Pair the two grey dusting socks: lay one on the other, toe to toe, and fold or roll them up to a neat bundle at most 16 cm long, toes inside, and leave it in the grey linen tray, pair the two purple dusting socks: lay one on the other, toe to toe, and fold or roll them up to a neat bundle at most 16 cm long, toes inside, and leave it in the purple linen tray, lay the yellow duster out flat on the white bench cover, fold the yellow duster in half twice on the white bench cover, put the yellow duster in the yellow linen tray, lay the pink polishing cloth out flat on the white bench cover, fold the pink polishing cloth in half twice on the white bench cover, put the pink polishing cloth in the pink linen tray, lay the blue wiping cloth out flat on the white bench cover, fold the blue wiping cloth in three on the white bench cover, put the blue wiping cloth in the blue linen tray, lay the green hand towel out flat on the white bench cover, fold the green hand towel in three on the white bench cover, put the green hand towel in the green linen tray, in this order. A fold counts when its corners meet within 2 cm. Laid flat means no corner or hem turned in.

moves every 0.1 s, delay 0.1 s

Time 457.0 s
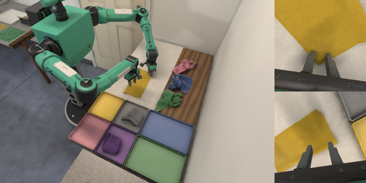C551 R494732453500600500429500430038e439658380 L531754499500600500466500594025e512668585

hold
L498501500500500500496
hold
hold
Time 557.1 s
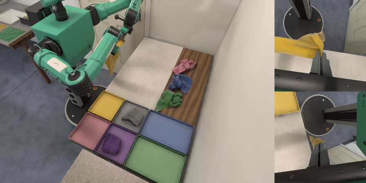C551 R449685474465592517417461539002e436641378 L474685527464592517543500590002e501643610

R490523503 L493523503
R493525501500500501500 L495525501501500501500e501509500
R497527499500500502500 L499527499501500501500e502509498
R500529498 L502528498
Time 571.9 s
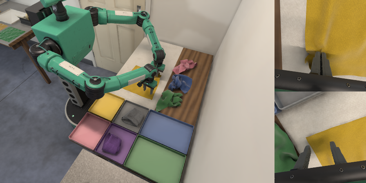C551 R523740441500600500417500555049e446664390 L543749490499600500410499543002e514669575

R497495500500490500500 L500495501
R497495500500492500500 L500496501
R498497500500495500500
L499498500
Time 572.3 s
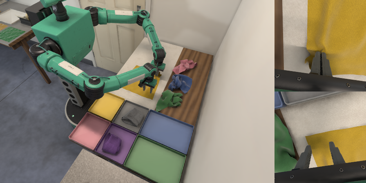C551 R522738441500600500410500544044e446664390 L543747490499600500410499543002e514669575

hold
hold
hold
L498502499
L497506499
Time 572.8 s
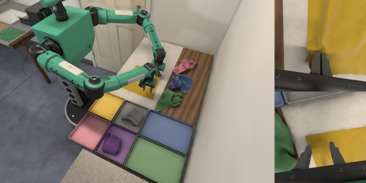C551 R522738441500600500410500543044e446664390 L543747490499600500410499543002e514669575

L496508498
L496509498
L495509497
L495509497
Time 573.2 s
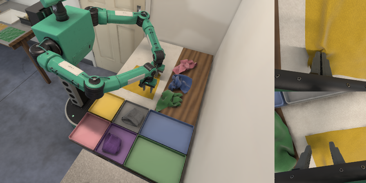C551 R522738441500600500410500543044e446664390 L542751490499600501410499543002e514670575

L496508497
L497507498
L497504499
hold
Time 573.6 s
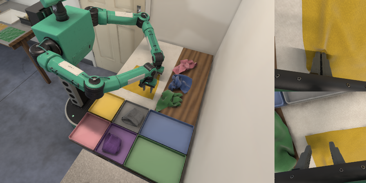C551 R522738441500600500410500543044e446664390 L541754489499600501410499543002e514672573

hold
L499499500
L499499500499500500505
L499500500
L499501500500500500506
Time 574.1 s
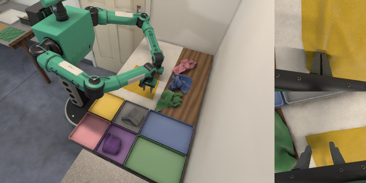C551 R522738441500600500410500543044e446664390 L541755489499600500410499543004e513673574

L501501499
R499499500 L503501498500500499509
L503501498
L503501498500500500508
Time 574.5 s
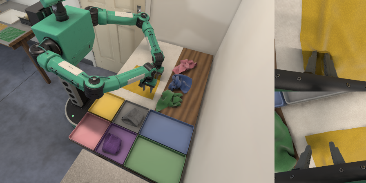C551 R522738441500600500410500543044e446664390 L542755488500600500410500543018e514673573

L504501497
L505501497500500500508
L504501497
L504501497500500500509
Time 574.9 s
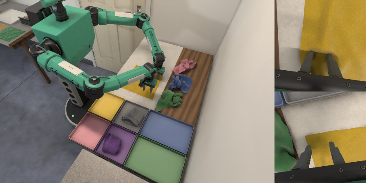C551 R522738441500600500410500543044e446664390 L543755488500600500410500543033e514673572

L504501497
L504501498500500500506
L503501498
L503501498
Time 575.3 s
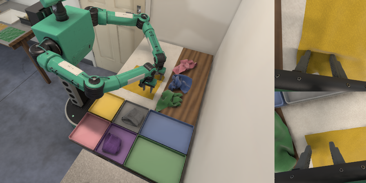C551 R522738441500600500410500543044e446664390 L545755487500600500410500543047e514673571

hold
hold
hold
L500497500
L501492501500500500497e501494498
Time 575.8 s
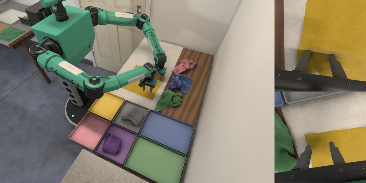C551 R522738441500600500410500543044e446664390 L546755486500600500410500543047e514673570

L502485503
L502482505500500500491
L503483509
L506484511500500500493
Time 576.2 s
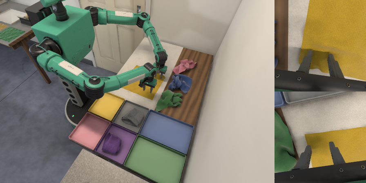C551 R522738441500600500410500543044e446663390 L547750487500600500410500543038e514670571

L506487510
L503492508
L501496504
hold
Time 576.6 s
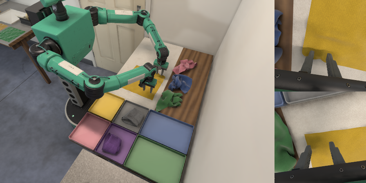C551 R522738441500600500410500543044e446663390 L549745491500600499410500543031e514668575

L499498500
hold
L499499500
L499502497
L499504494
